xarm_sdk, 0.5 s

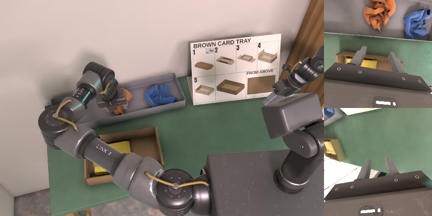R 561 -184 160, -2 50 -86, 29 -82 -49, 41. L 570 463 170, 28 -5 -96, 7 -100 7, 65. Base. Camera -242 295 1203, 61 -2 -79, -6 -100 -2
right.set_servo_cartesian([561.0, -184.2, 159.6, -150.5, -7.2, 15.0])
right.set_gripper_position(315)
left.set_servo_cartesian([570.5, 462.6, 170.3, 175.8, -16.1, 5.0])
left.set_gripper_position(500)
base.move(0.0, 0.0, 0.0)

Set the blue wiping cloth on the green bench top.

right.set_servo_cartesian([560.8, -184.7, 160.1, -150.5, -7.2, 15.0])
left.set_servo_cartesian([639.3, 403.3, 172.8, 177.4, -20.3, 2.9])
left.set_gripper_position(531)
